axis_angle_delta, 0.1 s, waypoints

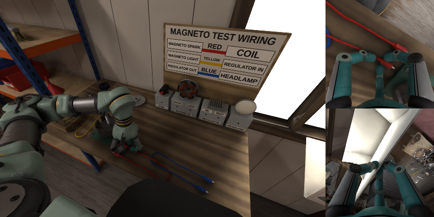R 389 -525 322, 0 0 -100, -100 2 0, 0, tips 0 -11 146, 4 2 146, -5 2 145. L 337 285 1, -10 0 -99, -83 55 9, 22, tips 0 19 132, 16 -9 132, -17 -9 132. Base. Head 23 42. Camera 102 31 507, 69 29 -67, 38 -92 0

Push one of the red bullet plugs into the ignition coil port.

right position: 0.0 0.0 0.2; rotation: 0.94 -0.19 0.29 0.4; gripper: 3.3; thumb: 0.0 2.5 -1.7; index: -3.1 -1.8 -3.0; middle: 3.0 -1.7 -2.9
left position: -0.1 0.1 -0.1; rotation: -0.22 -0.93 -0.30 0.3; gripper: 1.3; thumb: 0.0 -0.4 0.0; index: -0.3 0.2 0.1; middle: 0.4 0.2 0.0
base: 0.1 0.0 0.0
head: -0.1 0.0
